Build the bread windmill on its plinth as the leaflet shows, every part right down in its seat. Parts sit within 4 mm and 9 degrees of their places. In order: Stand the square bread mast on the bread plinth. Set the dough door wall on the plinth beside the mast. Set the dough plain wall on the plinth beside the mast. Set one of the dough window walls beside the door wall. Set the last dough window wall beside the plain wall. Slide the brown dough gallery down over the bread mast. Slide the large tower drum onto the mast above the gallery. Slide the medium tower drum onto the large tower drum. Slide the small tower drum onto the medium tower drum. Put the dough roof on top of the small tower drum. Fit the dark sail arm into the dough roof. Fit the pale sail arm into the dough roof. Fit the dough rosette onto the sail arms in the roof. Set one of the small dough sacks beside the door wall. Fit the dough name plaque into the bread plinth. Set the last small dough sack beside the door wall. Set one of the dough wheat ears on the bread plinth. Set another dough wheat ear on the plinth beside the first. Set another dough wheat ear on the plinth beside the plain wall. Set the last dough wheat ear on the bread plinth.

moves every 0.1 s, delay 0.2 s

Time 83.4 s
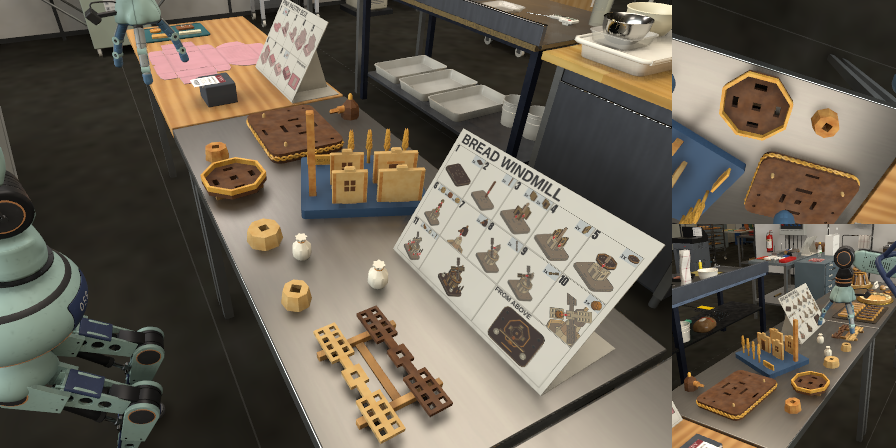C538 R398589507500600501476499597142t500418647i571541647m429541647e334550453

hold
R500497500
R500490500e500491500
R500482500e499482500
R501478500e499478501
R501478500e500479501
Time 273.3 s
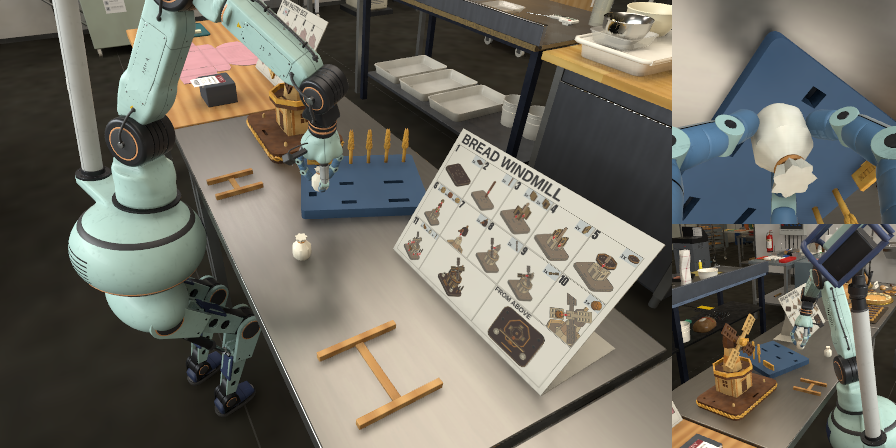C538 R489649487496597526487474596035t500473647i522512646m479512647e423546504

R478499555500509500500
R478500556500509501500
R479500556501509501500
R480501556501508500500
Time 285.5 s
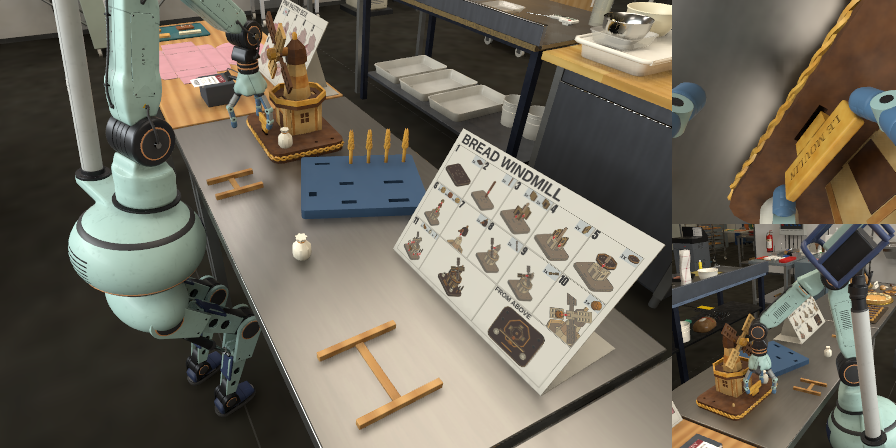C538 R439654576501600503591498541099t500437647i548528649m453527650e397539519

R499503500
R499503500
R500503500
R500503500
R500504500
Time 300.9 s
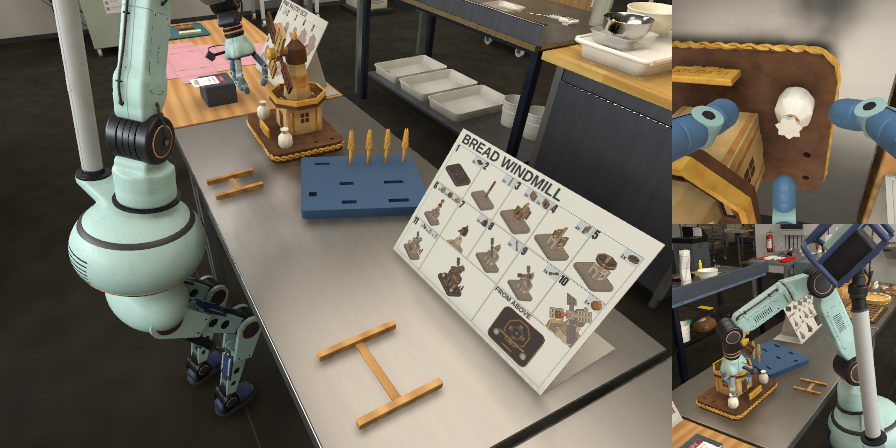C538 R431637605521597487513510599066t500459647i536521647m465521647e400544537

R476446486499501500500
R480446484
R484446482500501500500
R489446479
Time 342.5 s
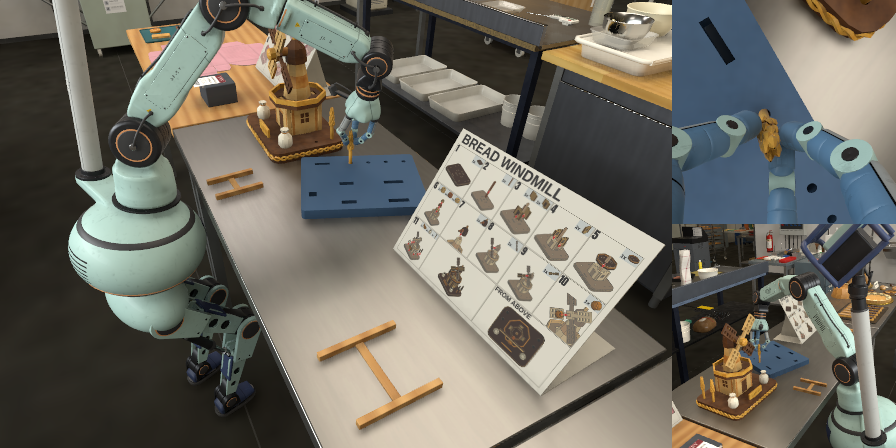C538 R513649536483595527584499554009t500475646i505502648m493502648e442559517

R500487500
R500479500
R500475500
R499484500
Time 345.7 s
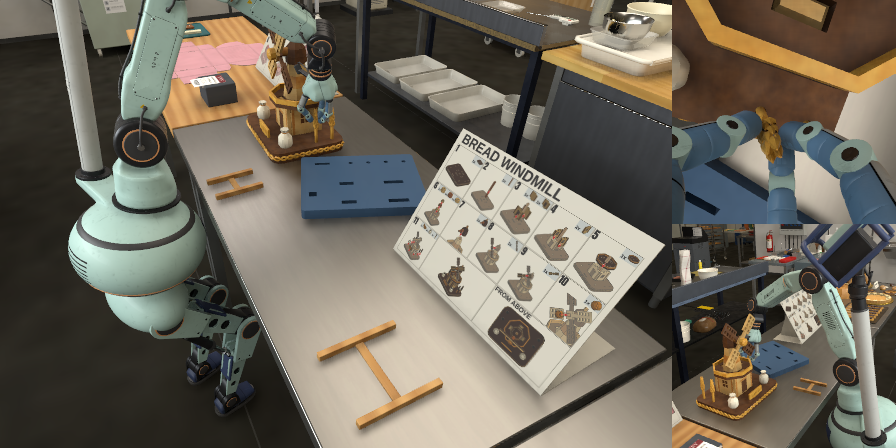C538 R488647564496595531597496523009t500475646i505502648m493502648e418545523

hold
Rt500498500i500502500m500502500
Rt500497501
Rt500497501i500502500m500502500
Rt500497501i501501500m500502500
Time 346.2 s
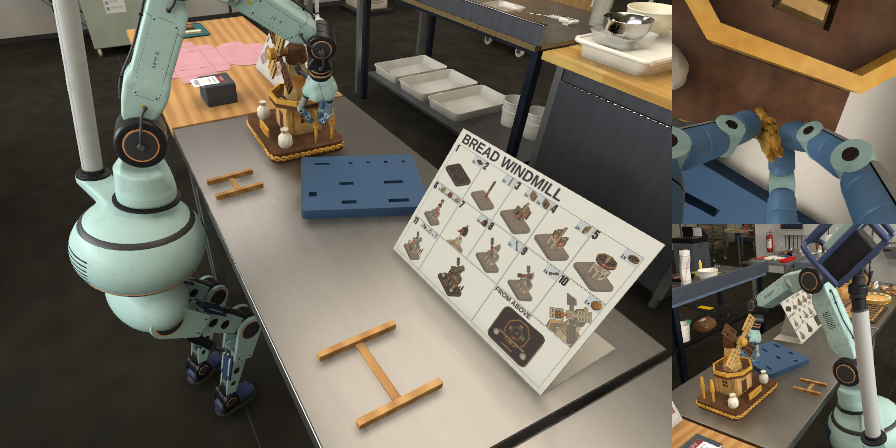C538 R488647564496595531597496523011t500474646i506502648m492503648e418546523

Rm499501500
Rt500498500m499501500
Rt500498500i501501500
Rt500498500m499501500
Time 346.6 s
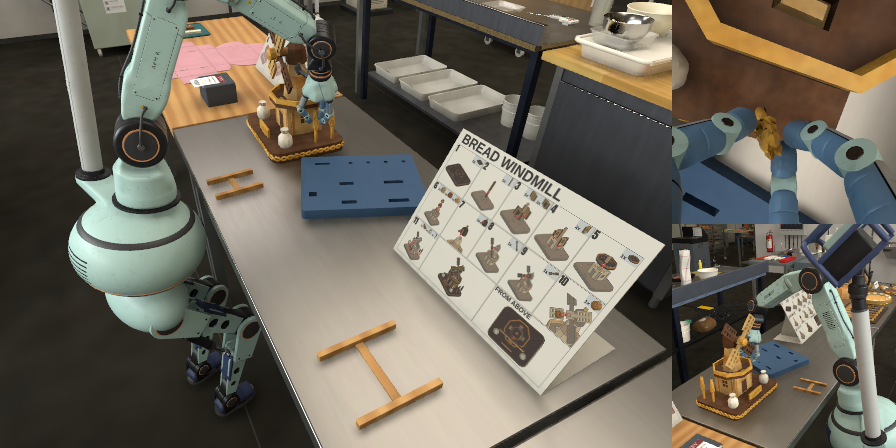C538 R488647564497595531597496522015t500471648i507504648m491505648e418545523

Rt500498500
Rt500498500i501500500
Rt500498500i501500500m499501500
Rt500497500
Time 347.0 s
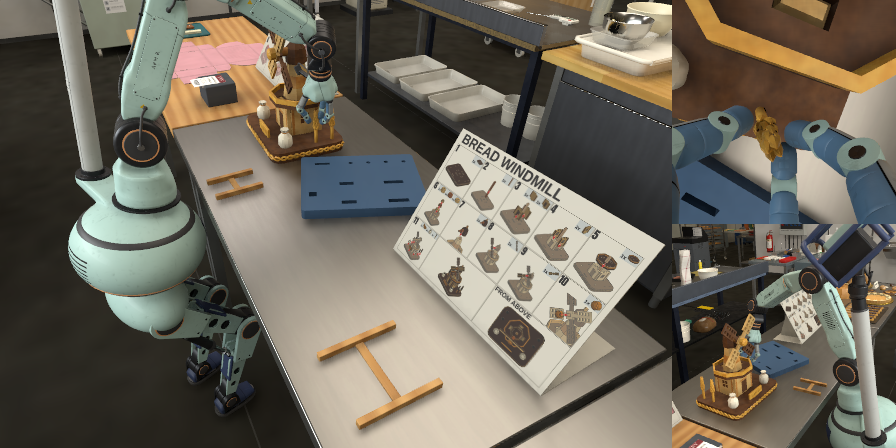C538 R488647564496595531597496522018t500468647i508505648m491506648e418545523

Ri501501500
Rt500485500i505503500m498501499
R501498500t500485499m498501498
R502495501t500485499i503502499
R501487501i500500498
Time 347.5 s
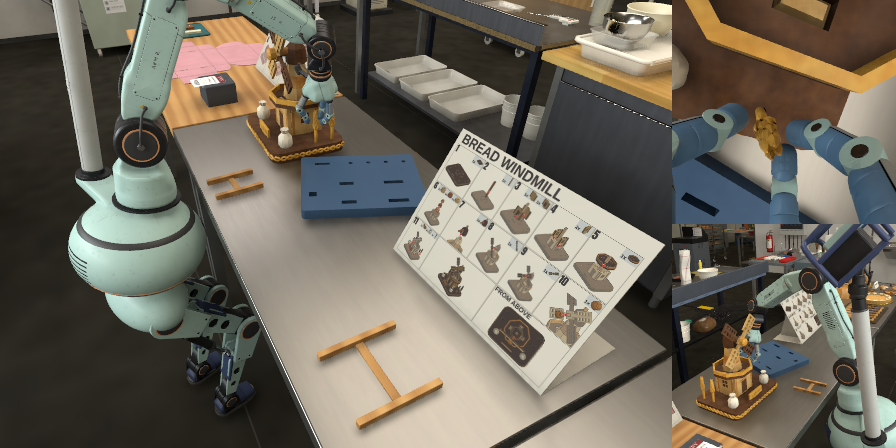C538 R488647564496595531597496523024t500463648i509505648m490506648e418545523

R501478501500500501500
R507469505502500504500
R514465512505499508500
R519469524509498513500
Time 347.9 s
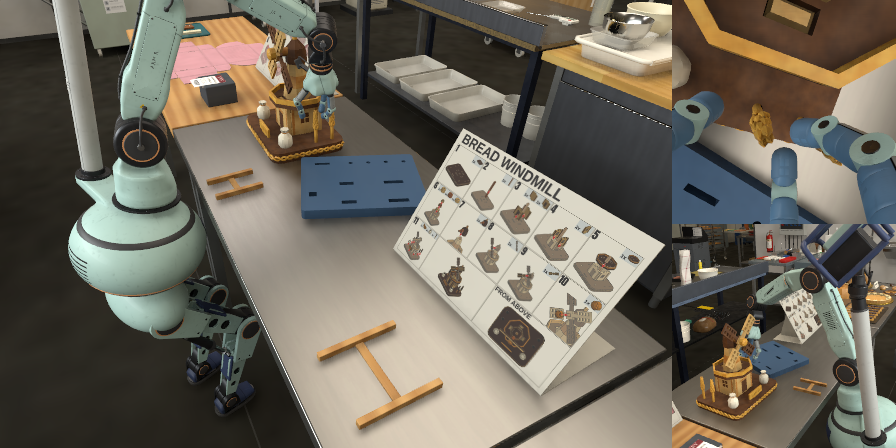C538 R489642564496595531597497522036t500448647i511507647m488507646e416545522

R520477534512498518500
R518488541513497522500
R515496545515497526500
R509503545516497528500
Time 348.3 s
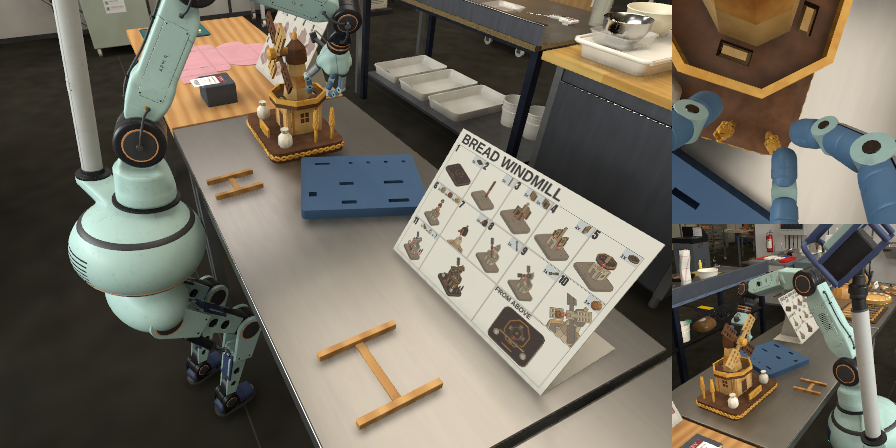C538 R496628574479588542596511525037t500448647i511507646m488507646e428551525

R503506544517496528500
R494507537516496526500
R487506527513497522500
R484504513509498514500
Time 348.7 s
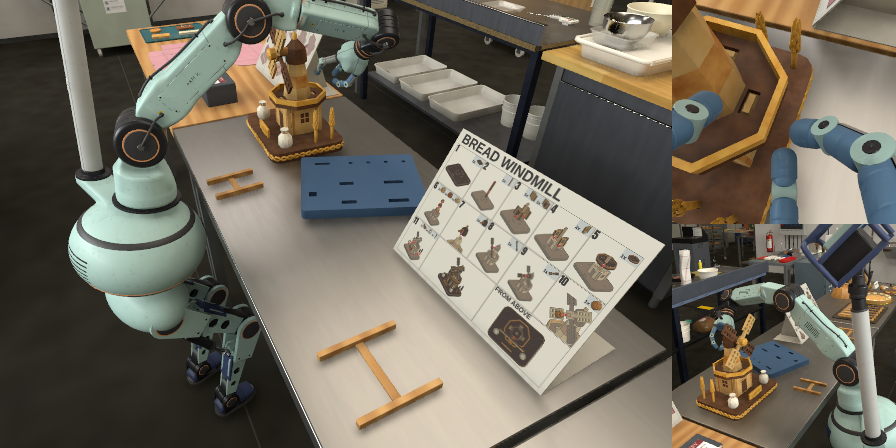C538 R499627594446562557584541535037t500448647i511507646m488507646e452573532

R485502502504500506500
R491500498
R497500499501500501500
hold
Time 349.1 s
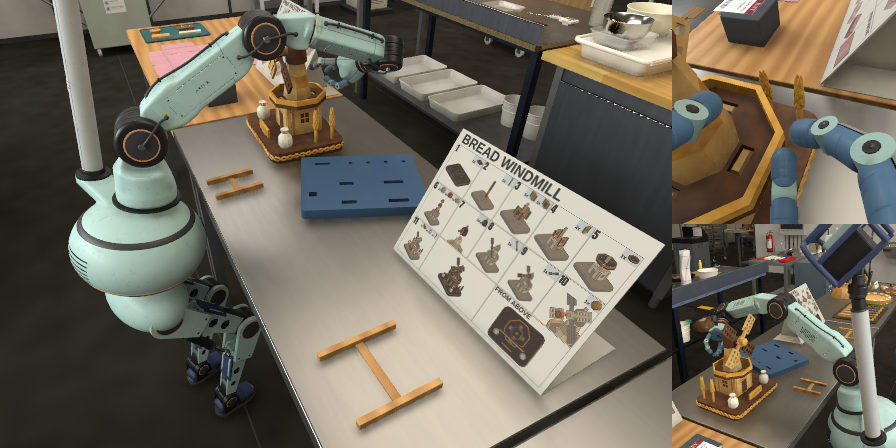C538 R493628601433541562573553544037t500448647i511507646m488507646e456580535

hold
R498500499
R496500498
R496500498
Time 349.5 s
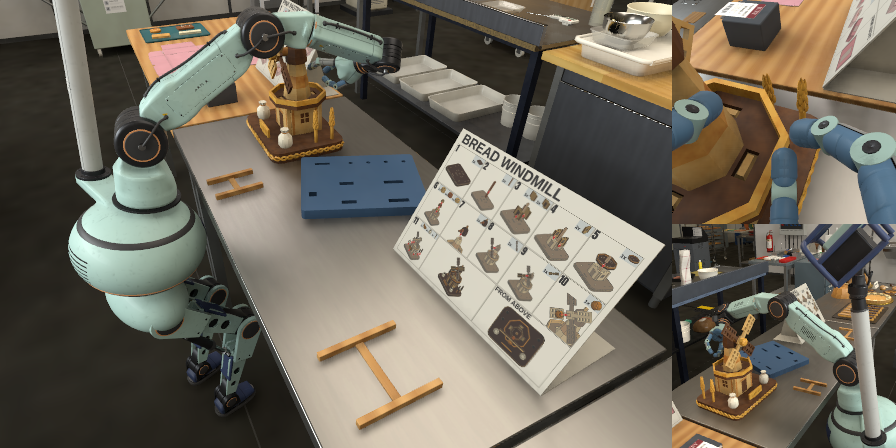C538 R492628601433540562572553544037t500448647i511507646m488507646e455579535

R496500498
hold
hold
R499500500
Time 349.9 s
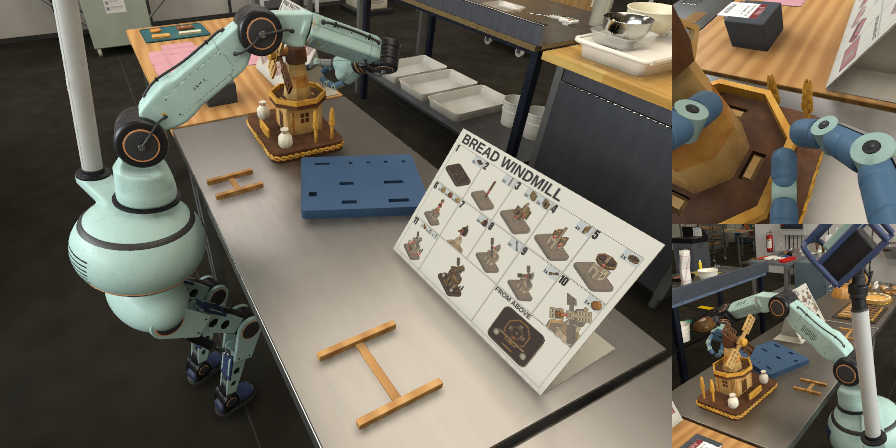C538 R491628600433540562572553544037t500448647i511507646m488507646e454577534

hold
R498500500t500499500
hold
Rt500498500
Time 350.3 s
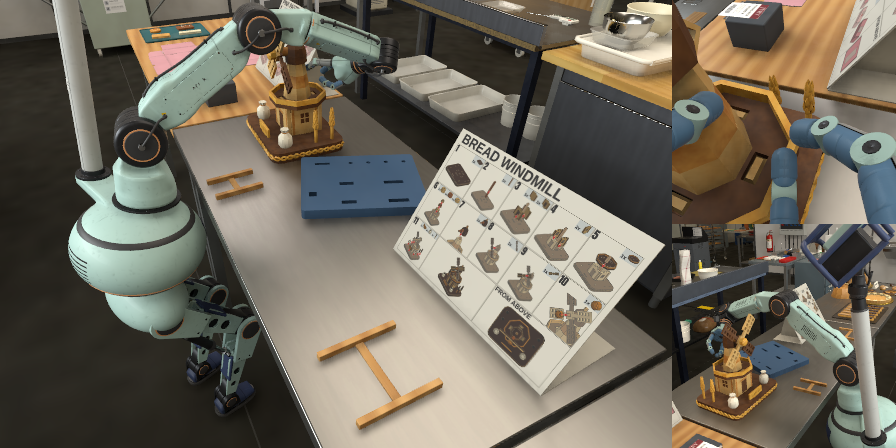C538 R490628600433540562572553544037t500448647i511507646m488507646e454577534

Rt500497500
hold
hold
hold
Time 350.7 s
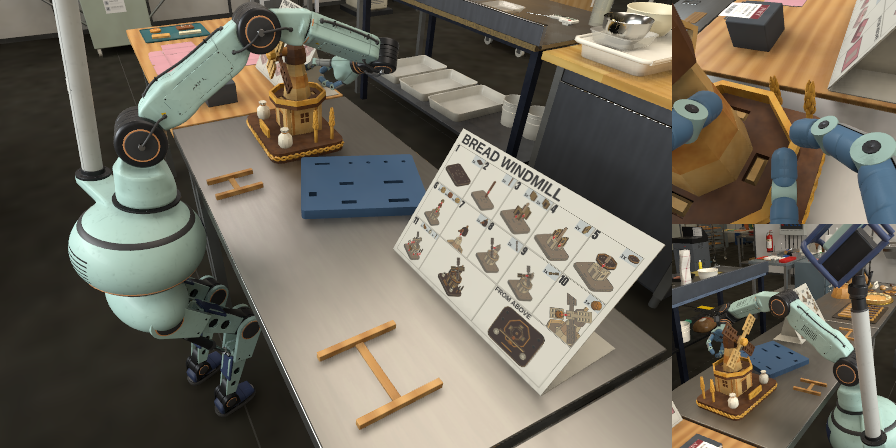C538 R490628600433540562572553544037t500447647i511507646m488507646e454577534

R501500500t500499500
R502500501t500500501
R503500501t500501500
R505500502
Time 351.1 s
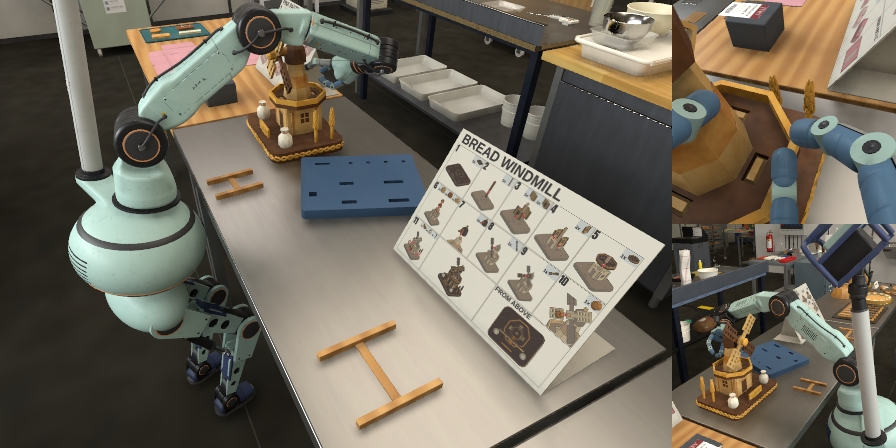C538 R490628600433540562572553544038t500446647i511507646m488507646e454577534

R510500505
R515500507
R520500509
R522500510500500500500
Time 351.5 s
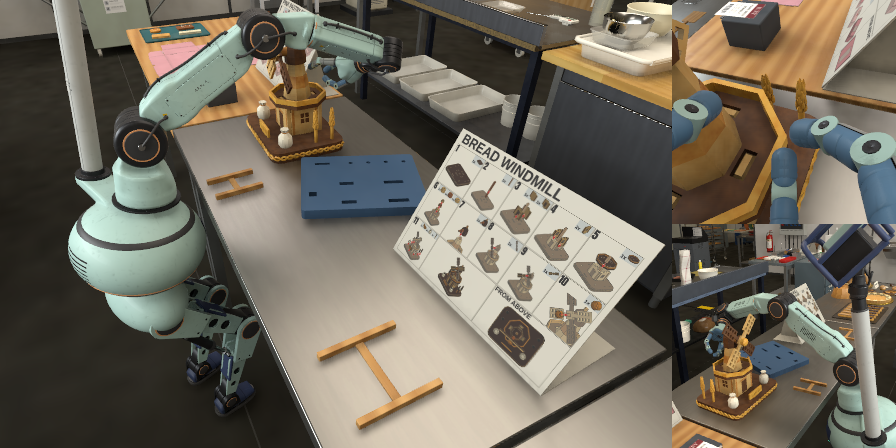C538 R494628601433540562572553544037t500447647i511507646m488507646e456580535

R520500509
R516500507
R509501504
hold
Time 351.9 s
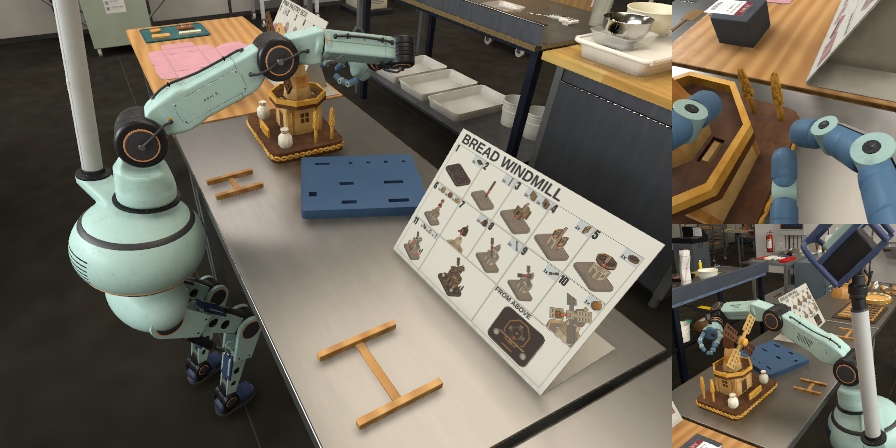C538 R503627605432541561572553544037t500447647i511507646m488507646e463594537

hold
hold
R506494485497504498500t500513500i514508501m487508501
R514488470494508496500t500501500i532519500m468518500
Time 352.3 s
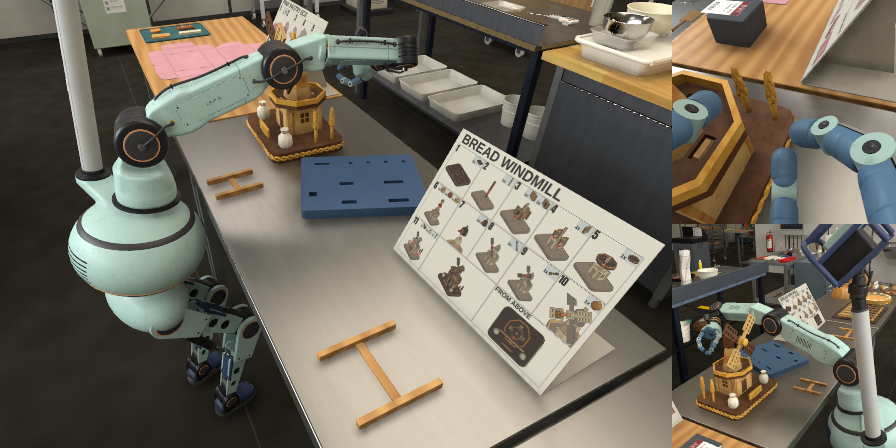C538 R504628606432540562572553544037t500447647i511507646m488507646e465599538

R524489462491514493500t500498500i532518500m470517500
R532495462489519491500m478512499
R533499465489520490500
R528502470491519491500
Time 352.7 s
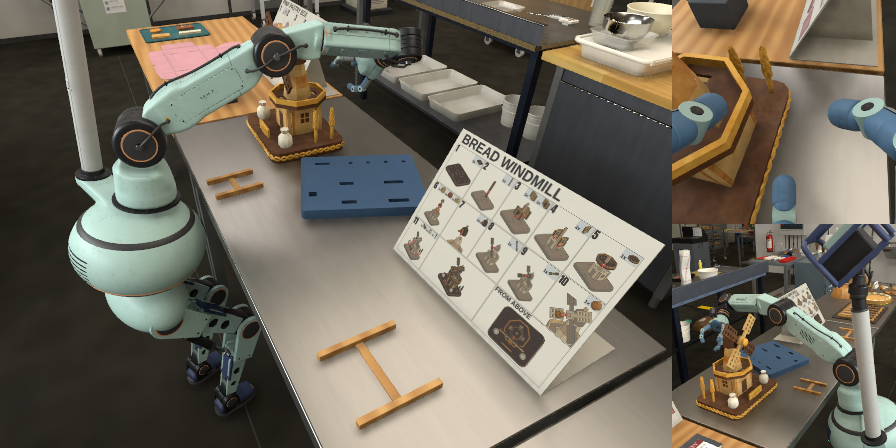C538 R512624593446551567582551526078t500450647i539523647m461523647e463589531

R518501474493515493500i501501500
R508498478495510496500
R503497488497505498500
R501499496
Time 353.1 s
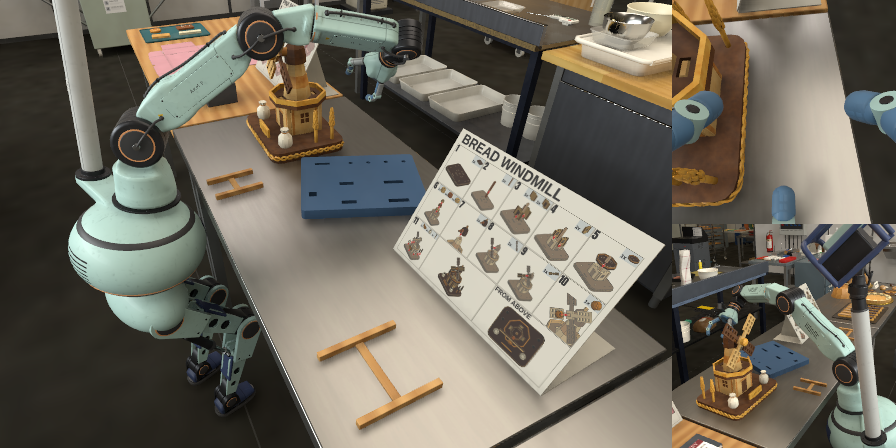C538 R523625580470564571590543499087t500448647i545526647m455526646e457577523

hold
hold
hold
hold
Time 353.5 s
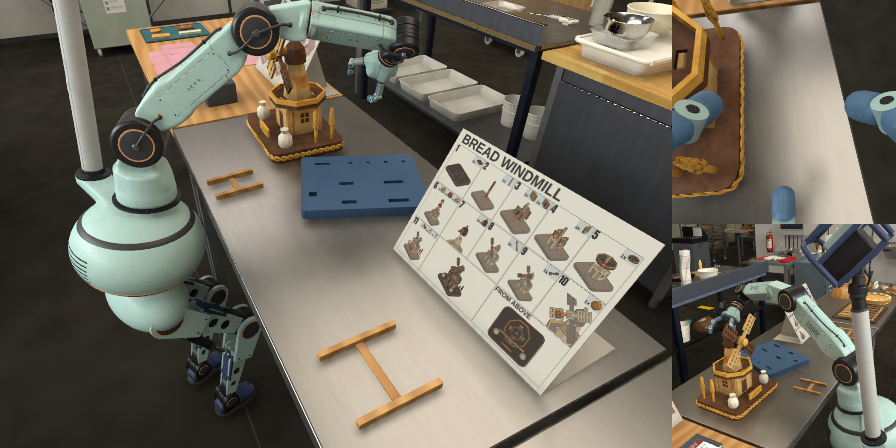C538 R524625578473566570590542496088t500448647i545526647m455526646e455574522

hold
hold
hold
hold
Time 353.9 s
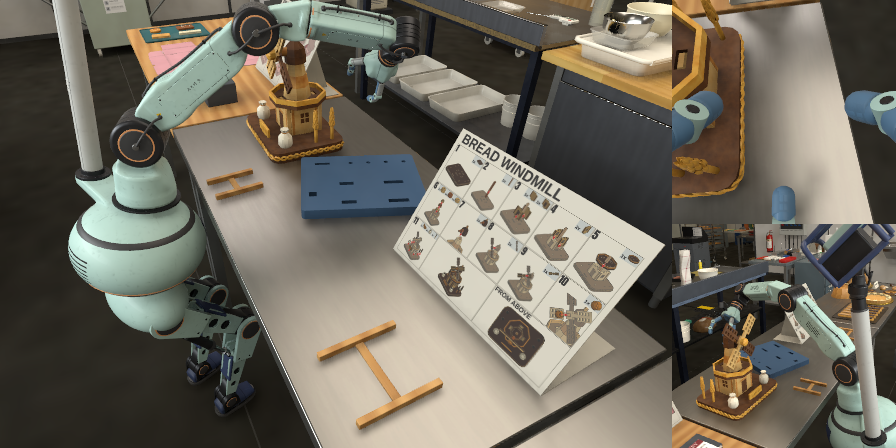C538 R524625578473566570591542496088t500448647i545526647m455526646e455574522

hold
hold
hold
hold
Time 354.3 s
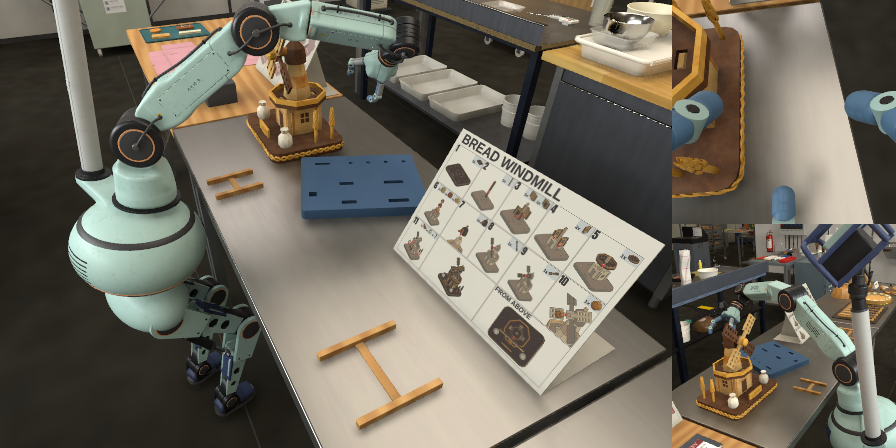C538 R524625578473566570591542496088t500448647i545526647m455526646e455574522

done
